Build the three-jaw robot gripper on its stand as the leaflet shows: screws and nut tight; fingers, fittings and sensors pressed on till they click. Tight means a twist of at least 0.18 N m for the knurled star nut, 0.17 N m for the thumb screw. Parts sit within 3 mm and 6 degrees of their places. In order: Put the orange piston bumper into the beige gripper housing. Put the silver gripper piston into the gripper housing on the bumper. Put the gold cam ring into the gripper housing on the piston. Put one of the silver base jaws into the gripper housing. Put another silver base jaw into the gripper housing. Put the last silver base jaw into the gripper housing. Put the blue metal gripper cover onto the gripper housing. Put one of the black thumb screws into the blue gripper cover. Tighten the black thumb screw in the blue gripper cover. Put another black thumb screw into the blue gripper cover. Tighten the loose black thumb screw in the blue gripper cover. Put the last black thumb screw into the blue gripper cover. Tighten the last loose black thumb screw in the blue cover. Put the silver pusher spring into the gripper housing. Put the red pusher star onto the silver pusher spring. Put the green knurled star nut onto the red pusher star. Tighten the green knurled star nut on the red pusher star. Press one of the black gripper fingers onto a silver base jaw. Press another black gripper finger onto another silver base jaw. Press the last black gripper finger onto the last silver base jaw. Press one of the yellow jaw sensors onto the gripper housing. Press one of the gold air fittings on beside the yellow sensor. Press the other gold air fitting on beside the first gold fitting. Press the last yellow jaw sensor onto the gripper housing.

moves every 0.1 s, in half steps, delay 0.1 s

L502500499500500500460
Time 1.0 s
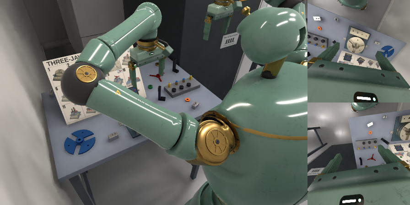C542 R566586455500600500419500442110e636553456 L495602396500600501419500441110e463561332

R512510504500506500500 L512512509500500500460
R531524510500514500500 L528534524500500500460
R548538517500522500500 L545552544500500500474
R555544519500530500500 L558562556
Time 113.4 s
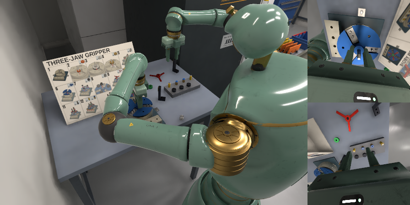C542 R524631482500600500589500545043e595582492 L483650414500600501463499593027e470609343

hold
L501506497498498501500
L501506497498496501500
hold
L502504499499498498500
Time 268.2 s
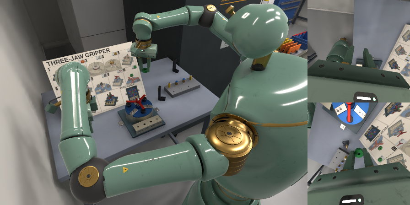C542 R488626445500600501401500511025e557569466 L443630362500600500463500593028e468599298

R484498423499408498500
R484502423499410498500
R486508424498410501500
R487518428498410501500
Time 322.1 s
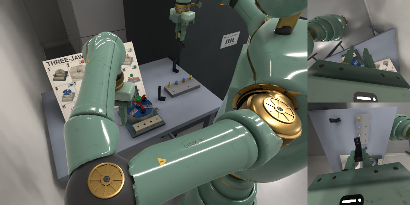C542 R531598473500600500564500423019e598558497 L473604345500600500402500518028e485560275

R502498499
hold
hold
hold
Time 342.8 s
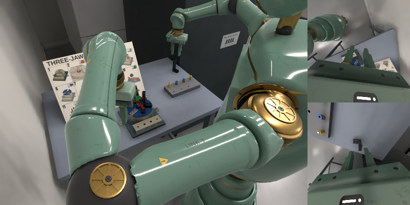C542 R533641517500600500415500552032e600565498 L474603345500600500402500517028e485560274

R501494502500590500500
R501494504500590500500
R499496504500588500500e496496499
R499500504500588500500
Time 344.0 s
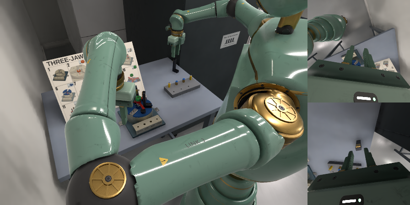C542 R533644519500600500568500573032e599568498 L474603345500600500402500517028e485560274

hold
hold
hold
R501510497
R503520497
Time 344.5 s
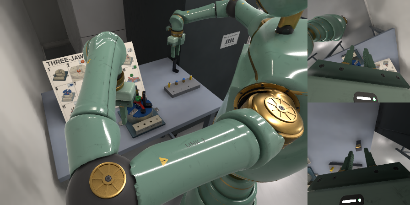C542 R532645519500600500569500572032e599569498 L474603345500600500402500517028e485560274

R503526497
R500526500
R500532500
R500538500
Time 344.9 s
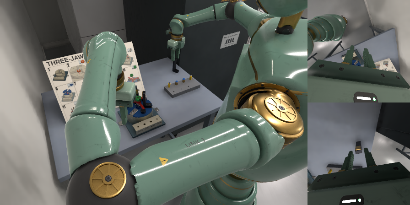C542 R533651519500600500569500572032e598571498 L474603345500600500402500517028e485560274

R502536499
R502526499
R500518500
R500514500
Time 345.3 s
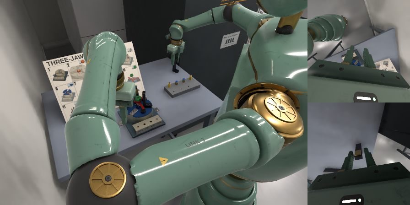C542 R533658519500600500569500572032e596574498 L474603345500600500402500517028e485560274

R500508500
hold
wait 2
R502498499500500500468
hold
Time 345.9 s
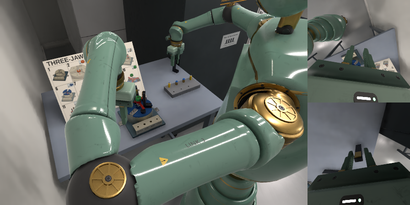C542 R533659519500600500569500572032e596575498 L474603345500600500402500517028e485560274

hold
hold
R500494500
R500486500
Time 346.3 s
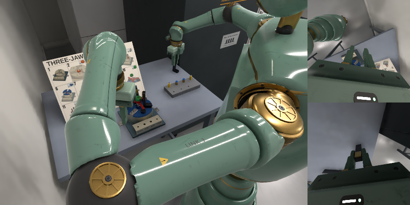C542 R533659519500600500569500572019e596575498 L474603345500600500402500517028e485560274

R500476500
R500468500
R502462499
R502458499
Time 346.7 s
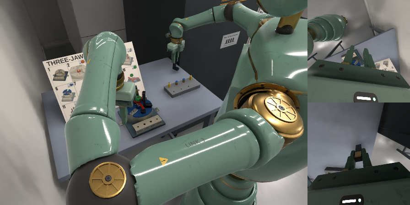C542 R533654519500600500569500572019e597573498 L474603345500600500402500517028e485560274

R502468499
R499484498
hold
hold
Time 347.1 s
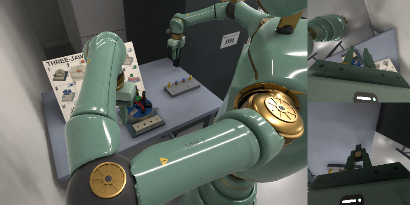C542 R533649519500600500569500572019e599571498 L474603345500600500402500517028e485560274

hold
R492478477500504500500e500484500
R480460454500510500500
R467452431500518500500
R460454416500524500500
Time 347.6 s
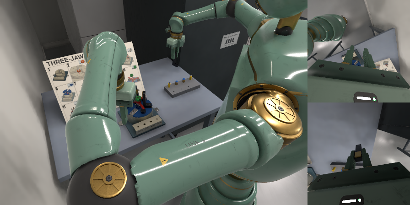C542 R531645514500600500572500570019e598568498 L474603346500600500402500517028e485560274

R457456409499530498500
R455458408499532498500
R455460408500534500500
R457460407498534501500
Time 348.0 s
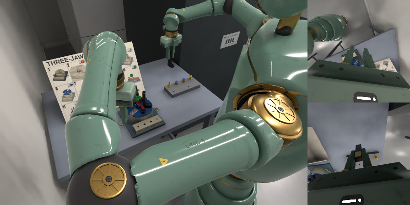C542 R521635496500600501585500553019e592564497 L474603345500600500402500517028e485560274

R457460407498534501500
R455460408500534500500e441474478
R455460408500532500500e438474473
R455460408500532500500
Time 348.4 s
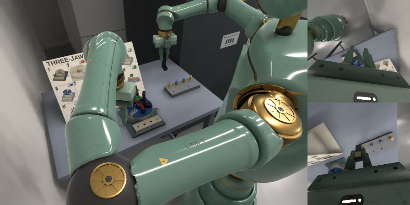C542 R511627476500600500595500530019e581560493 L474603346500600500402500517028e485560274

R457462407500534500500
R455464408498534501500
R455464408498534501500
R454466406500534500500
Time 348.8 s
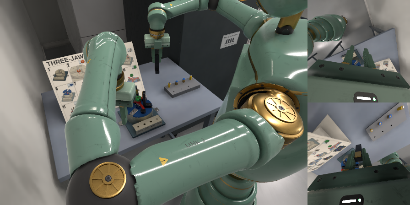C542 R501619456500600500600500506019e567556486 L474603345500600500402500517028e485560274

R454468404500532500500
R454472404500532500500
R454478404500534500500
R454484404501534502500
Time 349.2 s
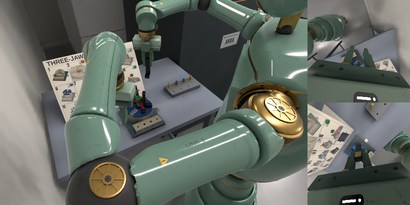C542 R491612435501600500598499481019e552554474 L474603345500600500402500517028e485560274

R453500402499534503500
R454518406499532503500
R463548424501526502500
R473576448501520502500
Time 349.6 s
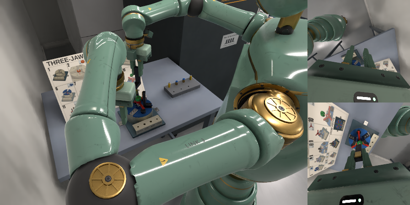C542 R481612415501600500590499457019e539555457 L474603345500600500402500517028e485560274

R486592473499512503500
R495592493
R501576502
R501554504500500500500
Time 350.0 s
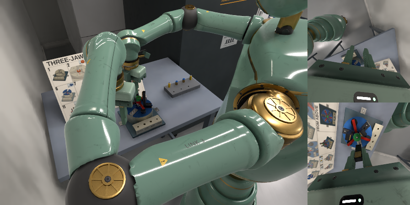C542 R477630407500600500586500448019e535567451 L474603345500600500402500518028e485560274

R501526502
R501508502
hold
hold
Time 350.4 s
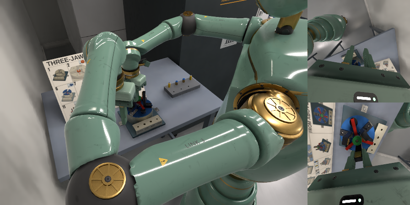C542 R477637407500600500585500448019e534571451 L474603345500600500402500517028e485560274

R504500501
R504502501
R504502501
R503502501
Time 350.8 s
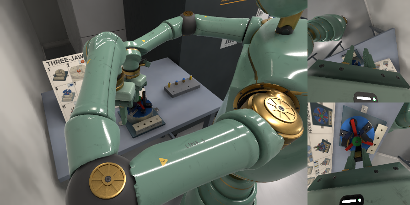C542 R478638408500600500586500448019e535571451 L474603345500600500402500517028e485560274

R503504501
R500508500
R500508500
R502506499
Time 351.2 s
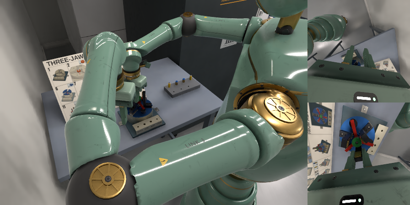C542 R478639408500600500586500448019e535572451 L474603345500600500402500517028e485560274

R502504499
hold
hold
hold
R502504499
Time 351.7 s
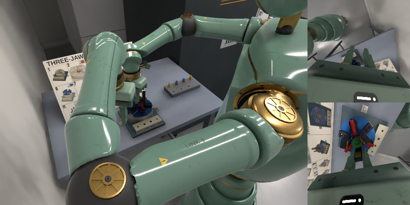C542 R478640408500600500586500448019e535573451 L474603345500600500402500517028e485560274

R502510499
R500512500
R500510500
R500510500
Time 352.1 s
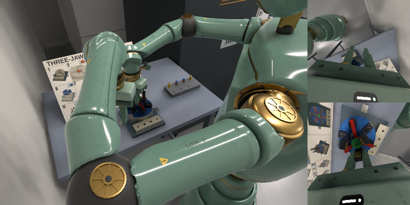C542 R478642408500600500586500448019e535574451 L474603345500600500402500517028e485560274

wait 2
R500506500
R500502500
R500500500
R500498500
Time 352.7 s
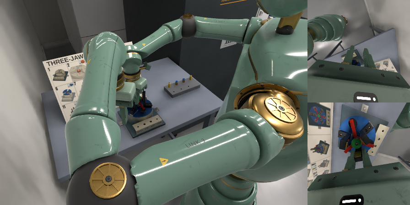C542 R478642408500600500586500448019e535574451 L474603345500600500402500517028e485560274

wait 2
R502498499500502500515
R502498499500502500510
hold
R501498502
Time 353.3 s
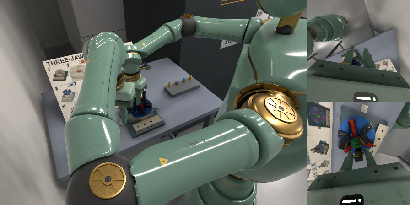C542 R478641408500600500585500448032e534574451 L474603345500600500402500517028e485560274

hold
hold
hold
R502468499
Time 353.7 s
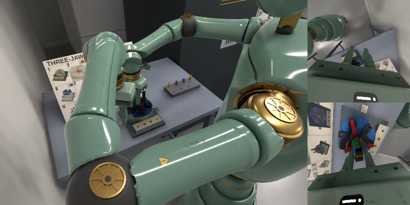C542 R478641408500600500585500447029e535574451 L474603345500600500402500517028e485560274

R502432499500498500500
R506402506500494500500
R515394520500486500500
R539424550500468500500
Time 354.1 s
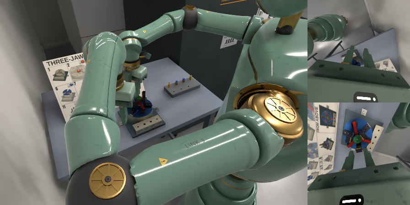C542 R479626409500600500587500450029e535566452 L474603345500600500402500517028e485560274

R561466583500452500500
R573504599499444498500
R576526603499442498500
R575538599499440498500
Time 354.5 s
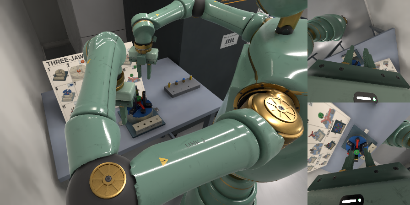C542 R491620426499600500599501483029e546558468 L474603346500600500402500518028e485560274

R572544598501440497500
R572550598501440497500
R572552596499440498500
R570554592500440500500
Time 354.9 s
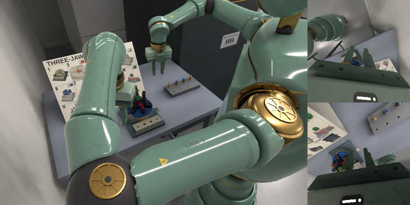C542 R506630447500600500596500527029e563561485 L474603345500600500402500517028e485560274

R565558588500442500500
R556566574500448500500
R543570555502458499500
R524562532502476499500
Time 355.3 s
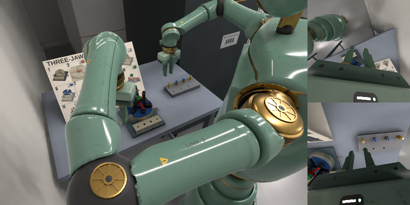C542 R519643464500600499578501563029e580566494 L474603345500600500402500517028e485560274

R508548512500490500500
R503526501
R500508500
hold
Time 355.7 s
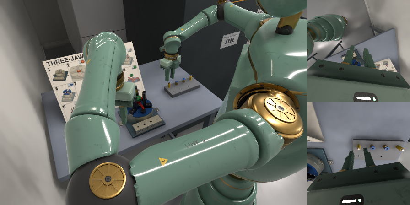C542 R521652467500600500572500569029e583571495 L474603345500600500402500517028e485560274

hold
R501510497
R501520497
R500528500
R500530500
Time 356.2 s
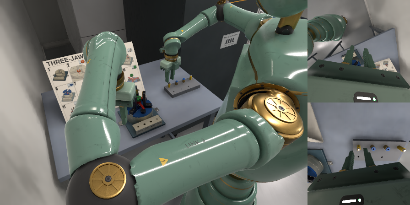C542 R521654467500600500573500569029e582572495 L474603345500600500402500517028e485560274

R501530497e490508497
R502528499
R500522500
R500516500
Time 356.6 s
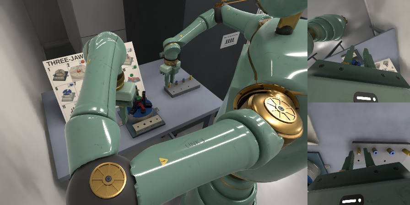C542 R521661467500600500573500569029e580574494 L474603345500600500402500517028e485560274

hold
hold
hold
hold
R500500500500500500471
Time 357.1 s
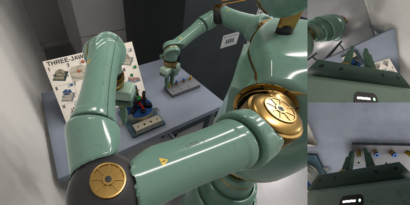C542 R521663467500600500573500569029e580575494 L474603345500600500402500517028e485560274

hold
hold
R502498499
hold
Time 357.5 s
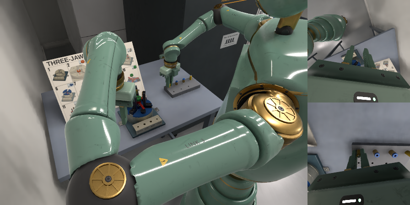C542 R521663467500600500573500569012e580575494 L474603345500600500402500517028e485560274

R502492499
R500484500
R500474500
R502468499
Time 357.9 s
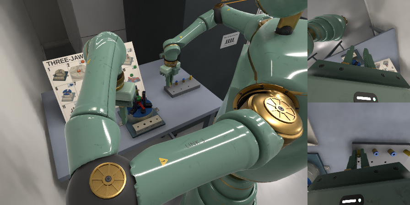C542 R521661467500600500573500569012e580575494 L474603345500600500402500517028e485560274

R502460499
R500458500
R502472499
hold
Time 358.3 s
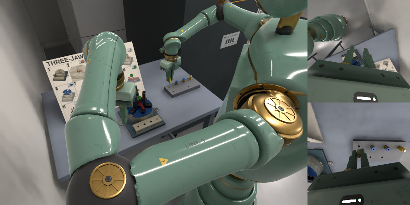C542 R521653467500600500573500569012e582571495 L474603345500600500402500517028e485560274

hold
R500500500
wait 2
R505488471500486500500
R507476440502466499500
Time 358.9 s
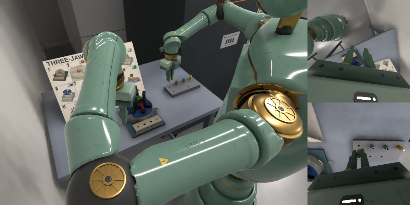C542 R521653467500600500573500569012e582570495 L474603345500600500402500517028e485560274

R502468416502440499500
R498470403500418500500
R488472400498408501500
R483476402497404499500e429470459
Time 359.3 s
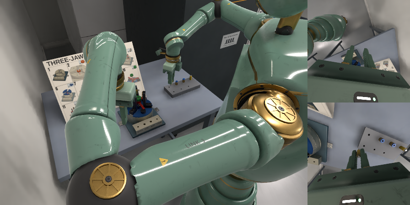C542 R521647450500600501539499592012e575566492 L474603345500600500402500517028e485560274

R475480405499404498500
R469484405500406500500
R463486407498406501500
R457488409498404501500
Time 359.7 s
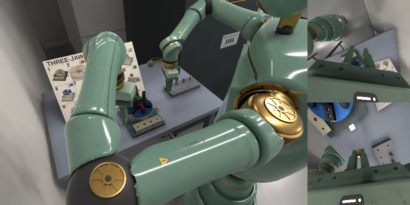C542 R516643430500600501469499595012e559561481 L474603345500600500402500517028e485560274

R450490412498404501500
R446494413498406501500
R441500417498406501500
R436504421500404500500
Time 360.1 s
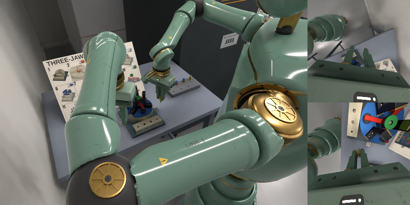C542 R505641410501600500415500552012e544558465 L474603345500600500402500517028e485560274

R430510427500404500500
R427518432498406501500
R430534446499416503500
R437546461499432503500
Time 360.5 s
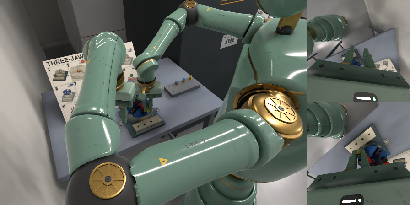C542 R491643394501600501401502485012e533561446 L474603345500600500402500517028e485560274

R459550479499458503500
R481546494499480503500
R496528501
hold
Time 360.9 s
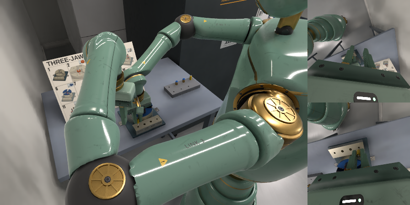C542 R482653388500600500413500452012e530570435 L474603345500600500402500517028e485560274

R501500502
hold
hold
R501502502
R503504501
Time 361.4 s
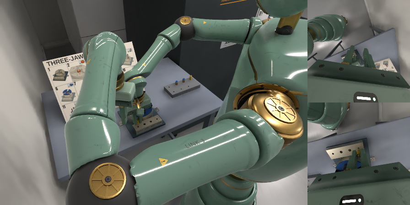C542 R482654388500600500413500451012e530571435 L474603345500600500402500517028e485560274

R503506501
R500508500
R500508500
R502508499
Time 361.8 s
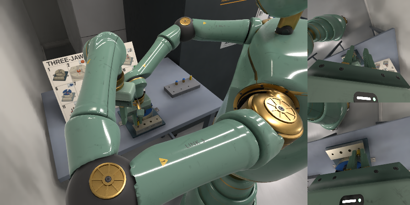C542 R482656389500600500413500452012e530572435 L474603345500600500402500517028e485560274

R501506502
hold
hold
R501506502
